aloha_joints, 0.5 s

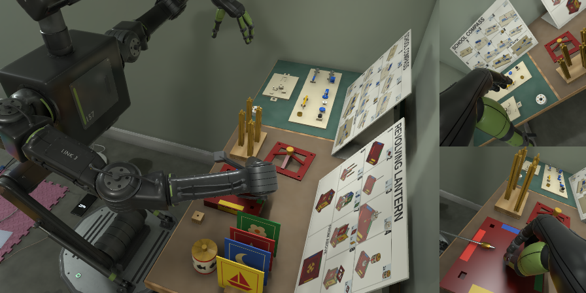R joints 78 10 -74 42 118 -86 -54, 528 -2 823, -37 7 -93, 0 100 8, 0, tips 16 41 123, 16 54 124, 7 45 65, -10 42 58, -22 41 52. L joints 5 93 38 120 95 -94 32, 351 384 1057, 0 0 -100, -100 0 0, 96, tips 15 12 123, 21 -106 124, 4 -106 125, -13 -107 122, -28 -104 102. Torso joints 293. Base. Camera 747 -643 1540, -30 70 -65, 92 38 -2
[0.089, 1.618, 0.668, 2.101, 1.662, -1.646, 0.560, 1.00, 0.015, 0.012, 0.123, 0.021, -0.106, 0.124, 0.004, -0.106, 0.125, -0.013, -0.107, 0.122, -0.028, -0.104, 0.102, 1.368, 0.172, -1.289, 0.735, 2.057, -1.497, -0.951, 0.00, 0.016, 0.041, 0.123, 0.016, 0.054, 0.124, 0.007, 0.045, 0.065, -0.010, 0.042, 0.058, -0.022, 0.041, 0.052, 0.293, 0.000, 0.000, 0.000]

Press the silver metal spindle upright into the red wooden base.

[0.089, 1.618, 0.668, 2.102, 1.662, -1.646, 0.561, 1.00, 0.015, 0.012, 0.123, 0.021, -0.106, 0.124, 0.004, -0.106, 0.125, -0.013, -0.107, 0.122, -0.028, -0.104, 0.102, 1.367, 0.172, -1.289, 0.736, 2.057, -1.496, -0.951, 0.08, 0.015, 0.031, 0.124, 0.015, 0.063, 0.125, 0.007, 0.044, 0.071, -0.010, 0.040, 0.066, -0.021, 0.039, 0.059, 0.293, 0.000, 0.000, 0.000]
